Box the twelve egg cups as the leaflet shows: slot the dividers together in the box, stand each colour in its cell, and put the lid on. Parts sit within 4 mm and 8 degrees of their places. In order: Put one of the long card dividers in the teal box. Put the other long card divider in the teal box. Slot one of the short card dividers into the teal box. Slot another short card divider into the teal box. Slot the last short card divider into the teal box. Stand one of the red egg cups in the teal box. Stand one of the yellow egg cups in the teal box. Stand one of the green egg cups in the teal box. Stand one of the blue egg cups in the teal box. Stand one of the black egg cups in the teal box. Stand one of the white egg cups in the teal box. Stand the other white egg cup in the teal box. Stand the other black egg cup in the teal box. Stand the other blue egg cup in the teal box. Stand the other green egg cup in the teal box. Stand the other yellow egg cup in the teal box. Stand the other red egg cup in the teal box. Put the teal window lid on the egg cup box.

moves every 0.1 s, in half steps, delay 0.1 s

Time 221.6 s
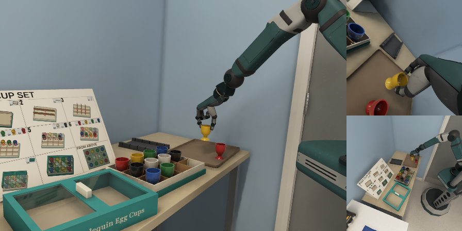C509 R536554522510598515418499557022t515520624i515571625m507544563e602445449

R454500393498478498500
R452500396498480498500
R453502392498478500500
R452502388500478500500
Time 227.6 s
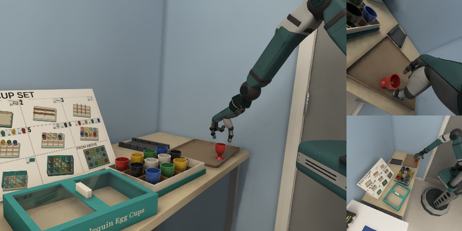C509 R555564522513598516421500562036t515512624i515581626m507544574e607445453

R500510500
R498520500
R498532502
R500534502
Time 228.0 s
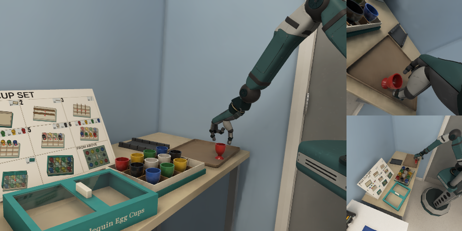C509 R554567522513598516421500562036t515512624i515581626m507544574e606446454

R500526500
R500514498
hold
hold
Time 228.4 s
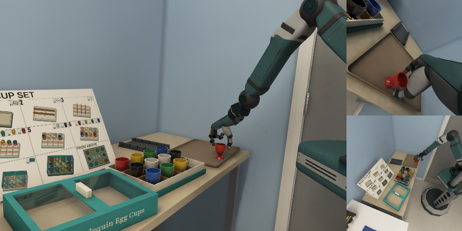C509 R554572522513598516421500562036t515512624i515581626m507544574e604449457

hold
Rt500505500i500495500
hold
Rt500505500i500495500
Rt500504500i500494500
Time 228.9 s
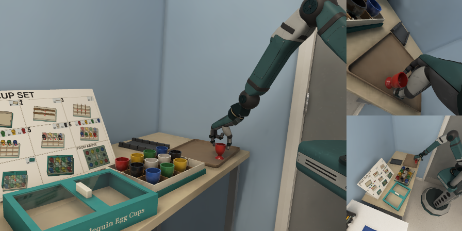C509 R554572522513598516421500562029t515516624i515577626m507544574e604449457

Rt500504500i500494500
Rt500504500i500493500
Rt500504500i500493500
Rt500502500i501496499
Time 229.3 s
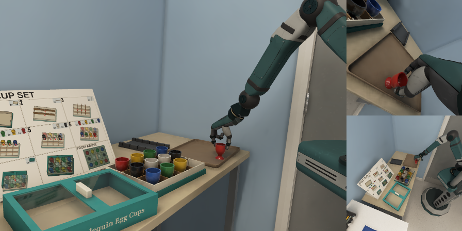C509 R554572522513598516421500562024t515519625i514572626m507544574e604449457

Rt501507499i502492498m500500498
Rt501513498i502488497m500500497
R500494500t501514497i501487497m500500497
R500482500t501515497i501486497m500500497
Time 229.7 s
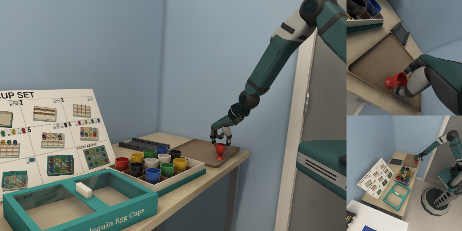C509 R554572522513598516421500562023t515519624i515570625m507544572e604449457

R500462498m500500497
R501440496m500500497
R493432487500498500500m500500497
R481440469500494500500
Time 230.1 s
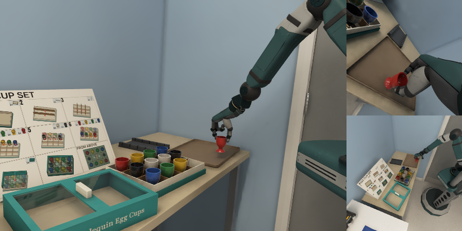C509 R554560521512598517421500561022t515520624i515570625m507544568e608443451

R466458448500488500500m500500497
R449476427500482500500
R439488417500478500500m500500497
R433496410500476498500
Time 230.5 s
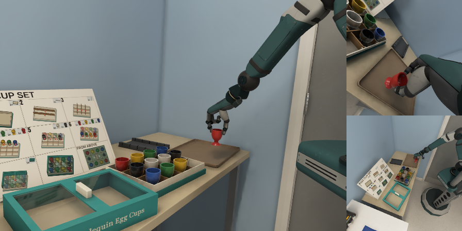C509 R546554510511598518415499553022t515520624i515570625m507544565e609439444

R432498407498476500500
R432498407498476500500m500501499
R432496407500476500500
R433496408500476500500
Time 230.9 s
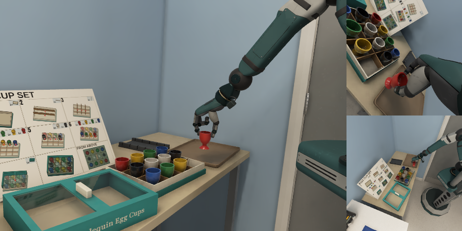C509 R532554491508598520407500537022t515520624i515570625m507544563e605438437

R441500421498480500500
R458504442498488500500
R476504464498494502500
hold
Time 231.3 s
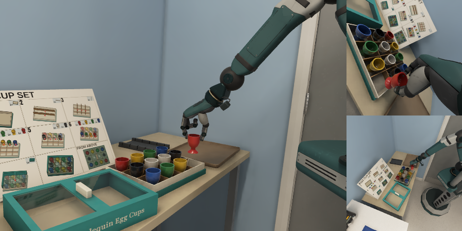C509 R521554476505598520403500525023t515520624i515570625m507545563e601438432

R497500495500498500500
hold
hold
R498510498
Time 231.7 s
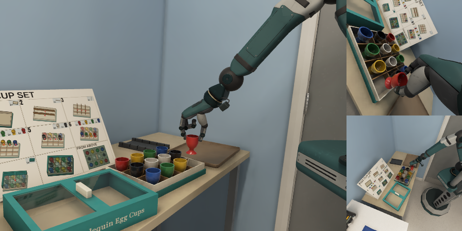C509 R521554476505598520403500524023t515520624i515570625m507545563e601438432

R498522500
R498540500
R498552502
R500556500
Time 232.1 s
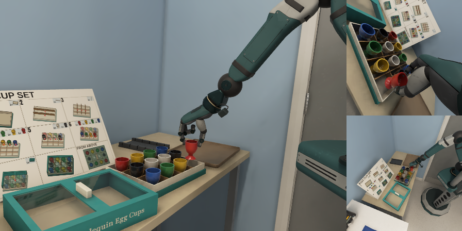C509 R520562476505598520403500524023t515520624i515570625m507545563e596442435

R504550499
R504538499
R504524501
R502516502
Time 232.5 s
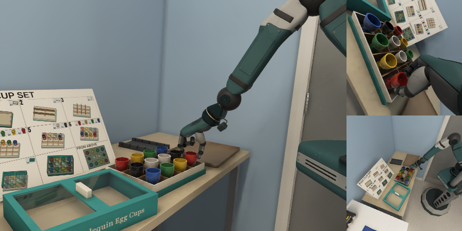C509 R521570476505598520403500524023t515520624i515570625m507545563e592445437

R500510502
hold
hold
hold
Rt500507499i501493499
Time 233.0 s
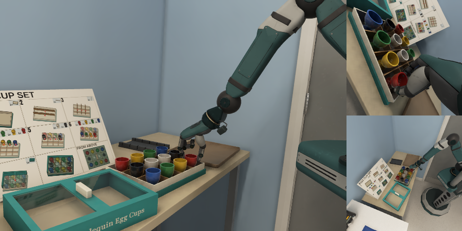C509 R521572476505598520403500524023t515520624i515570625m507545563e590447438

Rt499500500i500499500
Rt500498500i500502500
Rt500496500i500504500
Rt500491500i500511500m500499503
Rm500499506
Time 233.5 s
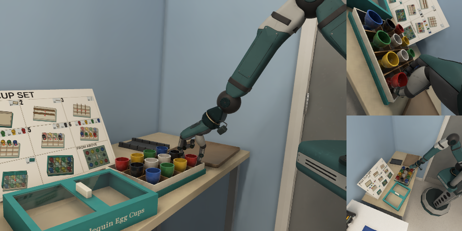C509 R521572476505598520403500524026t515517624i514573626m507545563e590447438

Rt500497500i500506500
Ri501501500m499500506
R500494500m499500506
R500480498
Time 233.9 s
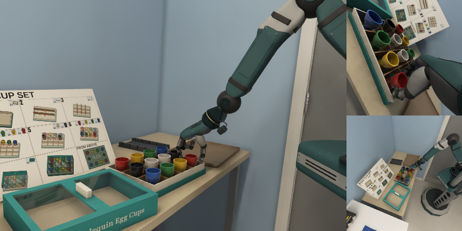C509 R521572476505598520403500524036t515512624i515582626m507544569e590447438

R492466493498500500500m500500503
R481456488497502503500
R457460475493504506500
R431474458487504507500
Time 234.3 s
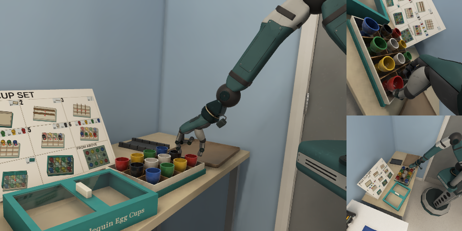C509 R518564474504598518403499525035t515512624i515582626m506544574e593443434

R414488443483506508500
R402490436482508510500
R397488435482508510500
R396488439482508510500
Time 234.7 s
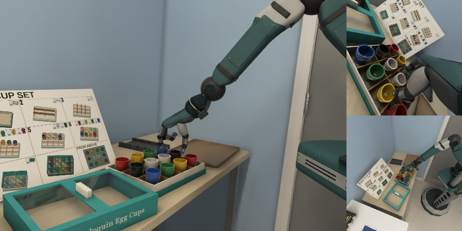C509 R499561462498600506405497530035t515512624i515582626m506544574e585448431

R399492441482510510500
R403494440482510510500
R406494437481512508500
R408494436479512509500
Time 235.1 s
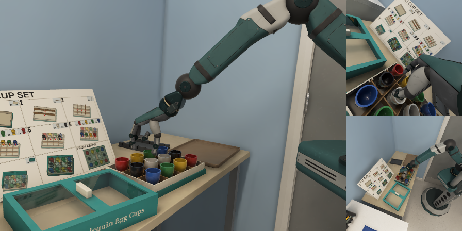C509 R480560451493600495407495536035t515512624i515582626m506544574e578454428

R407492439479512509500
R403490440481512508500
R403492442481512506500
R407494443481512506500
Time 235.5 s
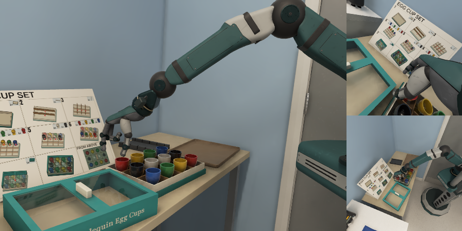C509 R459558437487597481411497545035t515512624i515582626m506544574e568464424

R424496453483512506500
R448496469489508505500
R472496484495504503500
hold
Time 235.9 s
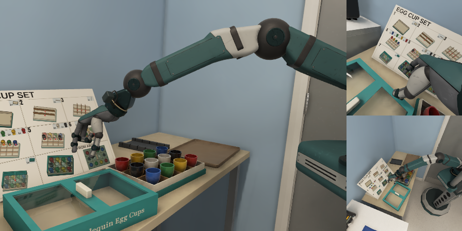C509 R442557427483594470415501552035t515512624i515582626m506544574e560479420

R498500500498502502500
hold
hold
B497500499
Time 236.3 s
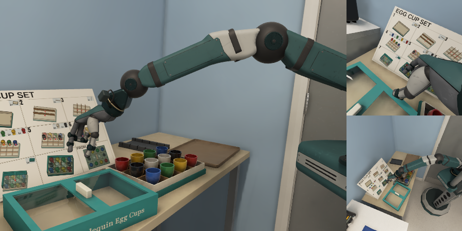C509 R441557427481593470415500553035t515512624i515582626m506544574e560479420

R502500500 B489500495
B477500492
B465500492
B454500493
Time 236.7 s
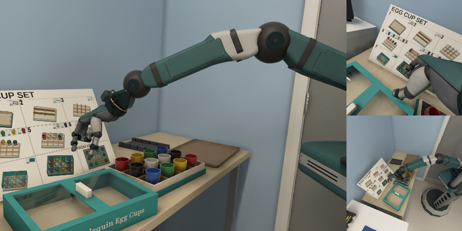C509 R443557429480593470418500557035t515512624i515582626m506544574e562478415

B446499488
B440499484
B437499480
B435499477
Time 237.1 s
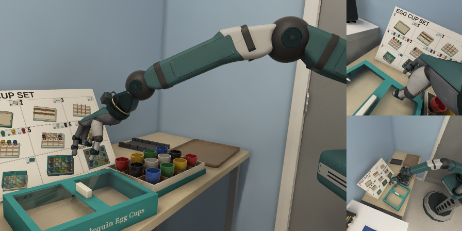C509 R447557416478593472421500561035t515512624i515582626m506544574e565478395

B437499477
R500500502 B442499476
R501500504 B449499478
B457499480
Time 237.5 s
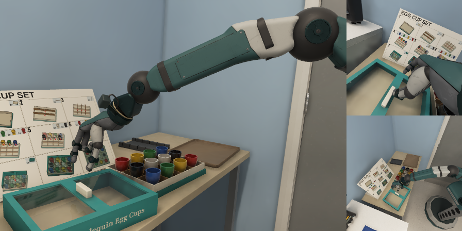C509 R451557403476594474425500567035t515512624i515582626m506544574e567479375

B468499484
R500500500 B481499489
B493498495
hold
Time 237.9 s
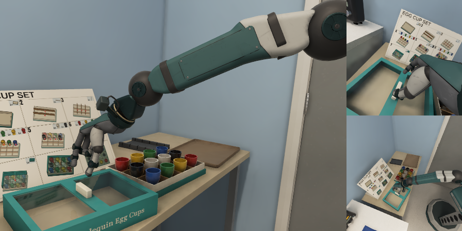C509 R453556398475594474428500569035t515512624i515582626m506544574e568478367

hold
hold
Rt500498500i500502500 B500500500
R502504500t500490500i500510500
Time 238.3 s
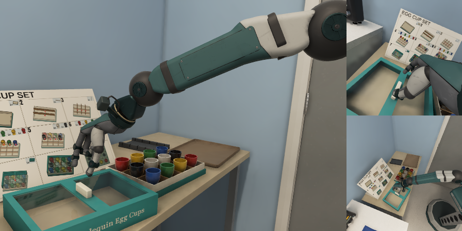C509 R453557398475593474428500569035t515512624i515582626m506544574e568478368

R502512498t500490500
R503522495
R505528495
R503526497
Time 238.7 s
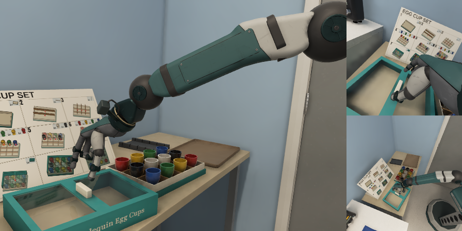C509 R453559398476593474428500569049t515503624i515591626m506544574e568479368

R502520500
R502518500
R502518500
R500522500
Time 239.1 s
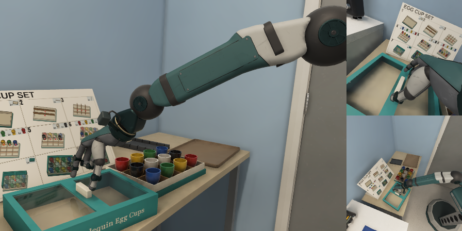C509 R454564397475593474428500569051t515502624i515591626m506544574e567481368

R500524500
R502518500
R502510500
R502504500
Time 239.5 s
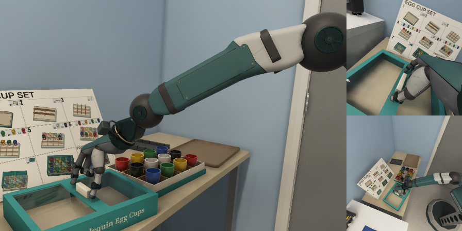C509 R454569397476593474428500569051t515502624i515591626m506544574e566483368

hold
hold
Rt500505500i500497500
hold
Rt500505500
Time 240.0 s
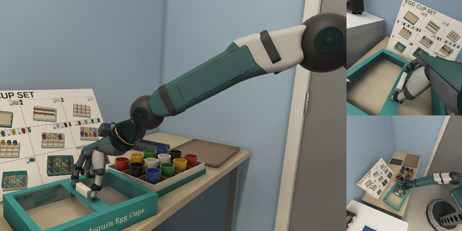C509 R454569397475593474428500569046t515505624i515589626m506544574e566483368

Rt500505500i500497500
hold
Rt500504500i500497500
Rt500504500i500497500
Rt500504500
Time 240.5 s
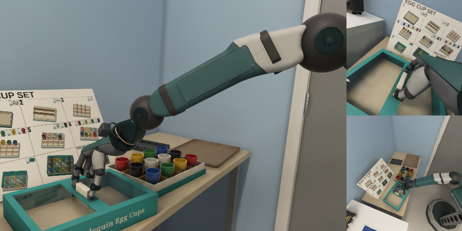C509 R454569397475593474428500569039t515510624i515586626m506544574e566483368

Ri500497500
Rt500503500i500497500
Rt500498500i500497500
Rt500498500i500496500
Rt500501500i500500499
R502490498t501517498i501485498m500500498
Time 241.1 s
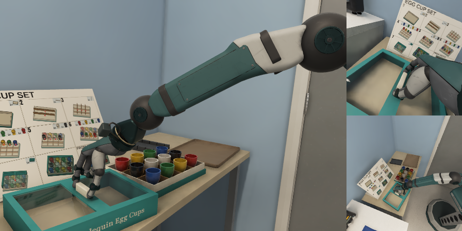C509 R454569397475593474428500569036t515511624i515581626m506544574e566483368

R506478489500498500500t503533493i503470493m500500497
R520458459500496500500t504542487i505459487m500500497
R533442429500492500500m500500497
R547444418500490500500t504542486i499457485m500500497
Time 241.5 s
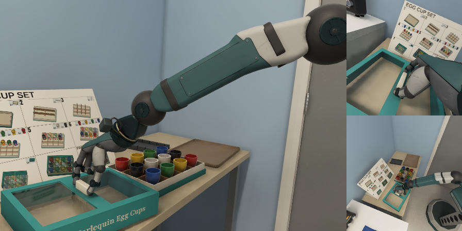C509 R457563391476593473426500568030t513516624i530578626m506544571e569473364

R558456421500490500500t511541486i485460485m500500497
R565464432500492500500t519540487i486460484m500500497
R571468441500494498500t519541486i498458485m500500497
R570472448500494498500
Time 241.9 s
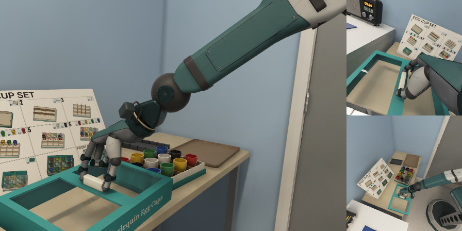C509 R468555378477593473423499563030t511516624i517579626m506544568e577460359

R564476455t505544484i507460486m500500497
R551480462500496498500t498543485m500500497
R540482469500496498500
R528486477t496542485m500501498
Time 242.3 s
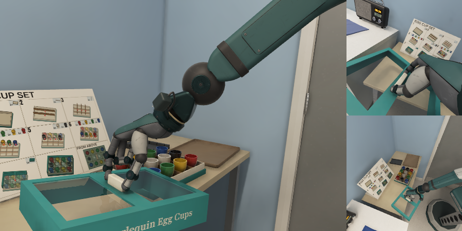C509 R482550368478593471420500560030t524516624i513579625m506544564e588447354

R518492488
R509498494
Rt497542485i507459486
hold
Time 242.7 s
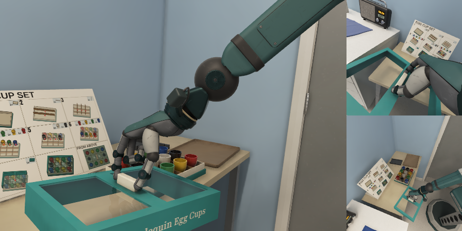C509 R485548365479593471420500560031t521516624i513579625m506545562e590446353

hold
R500490500
R500484498
R500486498t508542486
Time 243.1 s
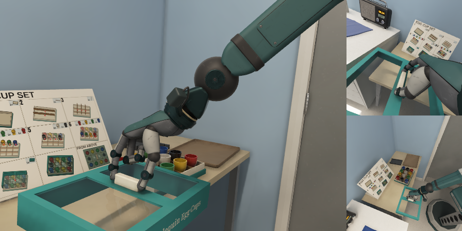C509 R485548365479593471420500560031t512516624i521579626m506545562e590446353

hold
Rt510542486i499458485
hold
Rt510542486
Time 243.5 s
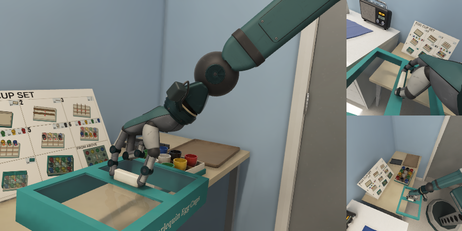C509 R485546365479593471420500560031t512516624i521579626m506545562e591445353

B505500500
B513500500
R503500503500500500500 B523500501
B532500501
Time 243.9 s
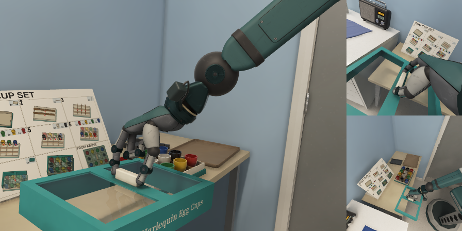C509 R485546367479593471420500560031t517515624i518579626m506545562e591445355

B540500501
B548500501
B554500501
B560500501
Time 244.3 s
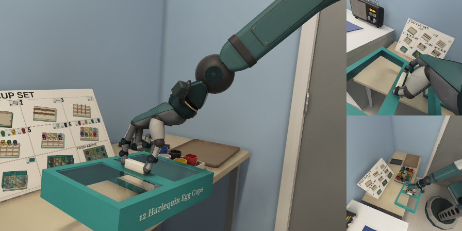C509 R487546387479593471420500560031t518515624i518579626m506545562e593445378

B565500501
R500498500 B568500501
B570500501
B570500501
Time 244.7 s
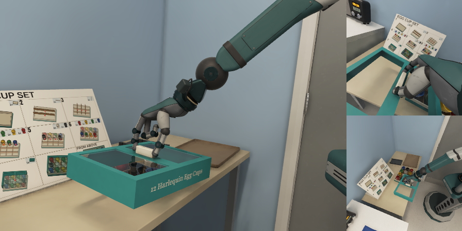C509 R489546411479593471420500559031t518515624i518579626m506545562e594445399

B569500500
B566500500
B563500500
B558500501
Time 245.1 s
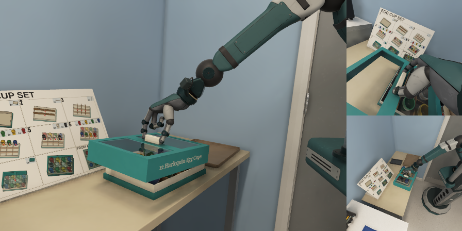C509 R491546444479593471419500559031t518515624i518579626m506545562e597445435

B553500501
B546500500
B537500500
B528500500
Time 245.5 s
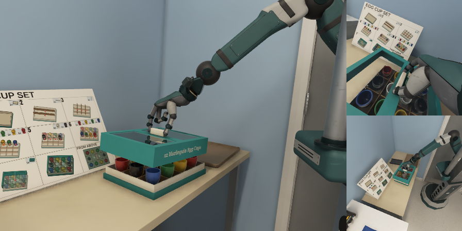C509 R493546465479593471419500559031t518515624i518579626m506545562e598445455

B519500500
B510500500
hold
hold
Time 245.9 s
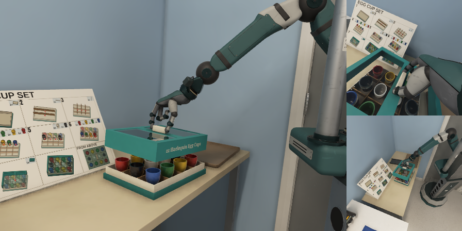C509 R493546472479593471419500559031t518515624i518579626m506545562e599445460

hold
hold
B498500500
B489500500
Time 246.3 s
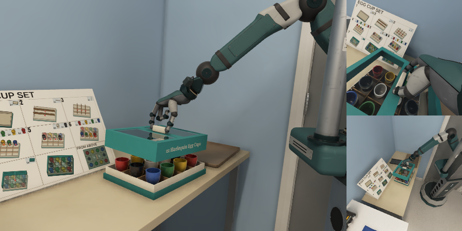C509 R493546472479593471419500559031t518515624i518579626m506545562e599445460

B474500500
B462500500
B459500500
B467500499
